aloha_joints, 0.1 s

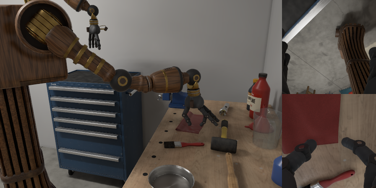R joints 44 15 48 7 -88 41, 684 -408 46, 6 -8 -100, 62 -78 10, 39, tips 0 -29 145, 23 102 130, 0 28 146, -23 102 130. L joints -12 140 121 -49 56 -66, 436 370 376, 0 0 -100, 0 -100 0, 126, tips 0 76 145, 23 -74 147, 0 -74 147, -23 -74 147. Torso joints 891. Camera -17 -1232 534, 42 86 -30, 89 -45 -3
[-0.207, 2.447, 2.116, -0.862, 0.970, -1.156, 1.00, 0.000, 0.076, 0.145, 0.023, -0.074, 0.147, 0.000, -0.074, 0.147, -0.023, -0.074, 0.147, 0.765, 0.254, 0.832, 0.118, -1.538, 0.723, 0.31, 0.000, -0.029, 0.145, 0.023, 0.102, 0.130, 0.000, 0.028, 0.146, -0.023, 0.102, 0.130, 0.891]

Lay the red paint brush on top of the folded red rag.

[-0.203, 2.444, 2.117, -0.865, 0.973, -1.155, 1.00, 0.000, 0.076, 0.145, 0.023, -0.074, 0.147, 0.000, -0.074, 0.147, -0.023, -0.074, 0.147, 0.754, 0.267, 0.921, 0.129, -1.617, 0.727, 0.32, 0.000, -0.030, 0.145, 0.023, 0.103, 0.129, 0.000, 0.028, 0.146, -0.023, 0.103, 0.129, 0.891]
